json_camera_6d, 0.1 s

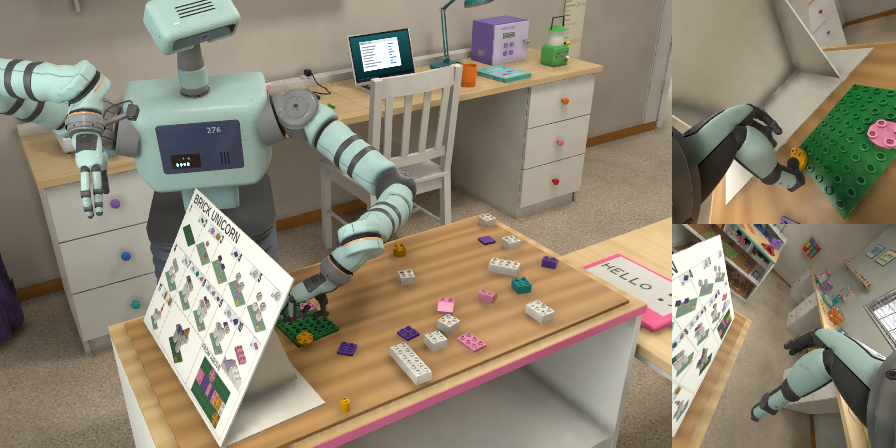R -407 -42 1158, 4 90 42, 14 41 -90, 81, tips 13 -10 103, 18 89 104, 3 89 105. L -63 186 1286, -8 85 53, 93 -13 34, 25, tips 13 -14 92, 13 -66 93, 5 -36 62. Base. Camera 797, -4 -89 -45
{"right": {"position": [-0.407, -0.042, 1.158], "rotation": [0.989, -0.099, 0.113, 0.144, 0.414, -0.899], "gripper": 0.081, "thumb": [0.013, -0.010, 0.103], "index": [0.018, 0.089, 0.104], "middle": [0.003, 0.089, 0.105]}, "left": {"position": [-0.063, 0.186, 1.286], "rotation": [-0.357, -0.516, 0.779, 0.931, -0.125, 0.343], "gripper": 0.025, "thumb": [0.013, -0.014, 0.092], "index": [0.013, -0.066, 0.093], "middle": [0.005, -0.036, 0.062]}, "base": [0.000, 0.000, 0.000]}

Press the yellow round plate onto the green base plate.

{"right": {"position": [-0.407, -0.043, 1.158], "rotation": [0.989, -0.098, 0.113, 0.144, 0.414, -0.899], "gripper": 0.081, "thumb": [0.013, -0.010, 0.103], "index": [0.018, 0.089, 0.104], "middle": [0.003, 0.089, 0.105]}, "left": {"position": [-0.063, 0.183, 1.285], "rotation": [-0.558, -0.443, 0.702, 0.827, -0.220, 0.518], "gripper": 0.044, "thumb": [0.013, 0.001, 0.104], "index": [0.013, -0.078, 0.105], "middle": [0.005, -0.036, 0.063]}, "base": [0.000, 0.000, 0.000]}
